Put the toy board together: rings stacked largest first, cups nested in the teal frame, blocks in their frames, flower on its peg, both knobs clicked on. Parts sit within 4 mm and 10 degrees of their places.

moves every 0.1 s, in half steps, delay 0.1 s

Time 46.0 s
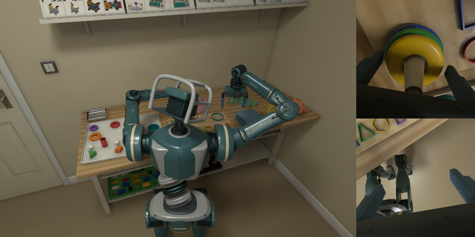C536 R571660493500600500600500500110e616629438 L493715543500600500467500405104e427652509

L501460502
L501448502
L503442501
L503438501
L503442501
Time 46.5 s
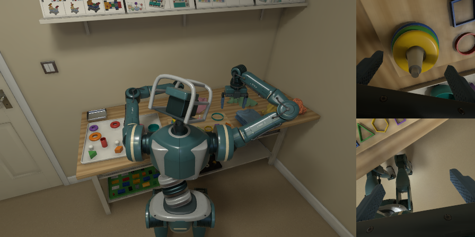C536 R571660493500600500600500500110e616629438 L494702543500600500467500405104e428646507

L502452499
L502470499
L500486500
hold
hold
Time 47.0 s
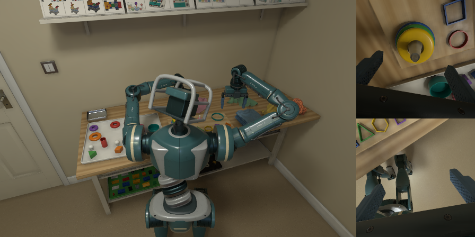C536 R571660493500600500600500500110e616629438 L494693543500600500467500405104e429643506

L487500498500500500494
L475500496
L461502492500500500494
L449504487e447492488
L436504484
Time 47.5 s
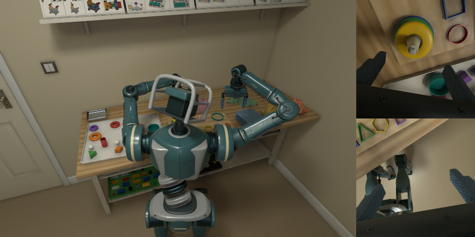C536 R571660493500600500600500500110e616629438 L486694541500600500467500405096e421643504

L423502482
L411504481
L407502482
L406502480
L408502479
